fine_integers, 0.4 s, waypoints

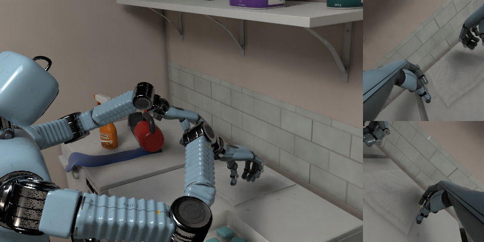R 693 -37 82, 0 0 -100, 99 14 0, 35, tips 16 63 127, 25 115 127, 6 116 127, -11 116 122, -27 119 106. L 666 195 130, -1 0 -100, -99 11 1, 36, tips 16 -63 127, 24 -115 128, 7 -115 127, -11 -116 122, -28 -119 106. Camera 22 -982 695, 43 84 -34, 88 -47 -6
69251,-3662,8244,20609,23695,-59,3541,1621,6326,12695,2484,11474,12720,641,11560,12714,-1119,11635,12245,-2735,11903,10629,66628,19538,12965,20882,-23351,-59,3551,1609,-6324,12691,2436,-11511,12769,666,-11539,12735,-1117,-11594,12223,-2788,-11930,10634

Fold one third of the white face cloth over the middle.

69285,-2431,5361,20599,23708,-50,3527,1626,6353,12695,2483,11490,12720,643,11539,12708,-1123,11635,12243,-2729,11919,10631,69223,15689,7548,20623,-23666,135,3565,1617,-6307,12690,2434,-11530,12771,669,-11533,12742,-1120,-11575,12220,-2785,-11914,10635
